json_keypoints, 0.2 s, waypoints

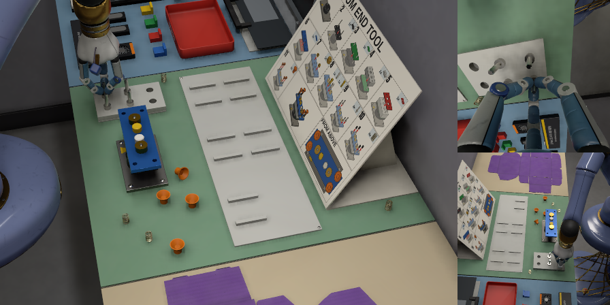R 368 271 44, 0 0 -100, -73 69 0, 4, tips 0 -9 147, 8 5 147, -9 5 146. Base. Camera 231 -1067 1092, 22 69 -69, 95 -30 0
{"arm": {"points": [368.1, 271.3, 164.2, 376.6, 263.1, 44.2, 359.5, 279.3, 44.2], "thumb": [0.0, -9.3, 146.6], "index": [8.3, 4.9, 146.7], "middle": [-9.1, 5.1, 146.4]}, "base": [0.0, 0.0, 0.000]}

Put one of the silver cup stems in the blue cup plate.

{"arm": {"points": [368.2, 271.3, 164.3, 375.4, 264.3, 44.3, 360.8, 278.1, 44.4], "thumb": [0.0, -4.4, 144.2], "index": [1.4, 0.8, 142.6], "middle": [-1.7, 1.4, 142.5]}, "base": [0.0, 0.1, 0.000]}
